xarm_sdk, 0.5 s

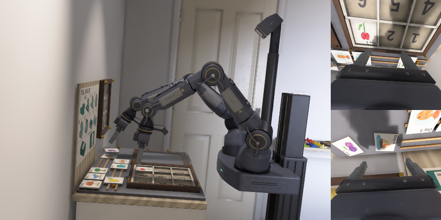R 729 -134 954, 50 1 -87, -1 100 0, 110. L 573 157 935, 14 0 -99, -1 100 0, 86. Base. Camera 521 1636 1332, -3 -99 -11, -100 2 8
right.set_servo_cartesian([729.5, -134.4, 954.2, 179.9, 29.9, -179.3])
right.set_gripper_position(850)
left.set_servo_cartesian([573.1, 157.0, 935.2, -179.8, 8.3, -179.1])
left.set_gripper_position(661)
base.move(0.0, 0.0, 0.0)

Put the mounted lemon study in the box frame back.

right.set_servo_cartesian([729.4, -134.5, 954.3, 179.9, 29.9, -179.3])
left.set_servo_cartesian([632.1, 250.2, 929.5, -179.5, 19.4, -178.5])
base.move(-0.1, 0.0, 0.0)
